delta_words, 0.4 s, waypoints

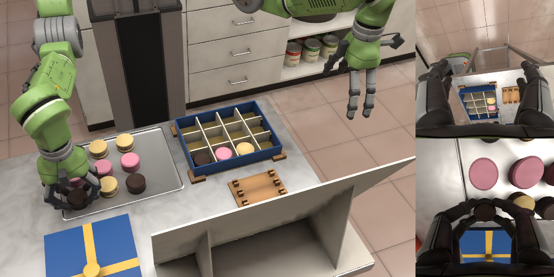R -275 718 475, 0 100 0, 95 0 32, 26, tips 19 -21 147, 18 21 147, -18 24 147, -18 -23 147. L 322 595 684, 0 100 0, 16 0 -99, 126, tips 19 73 147, 18 -74 146, -18 -74 146, -18 74 146. Base. Camera 1630, 1 75 67, 100 -1 0

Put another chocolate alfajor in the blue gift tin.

R up 10 close 20t500509496i500485494m500484494r500516494 L right 0i500500500m500500500r500500500 B500500500
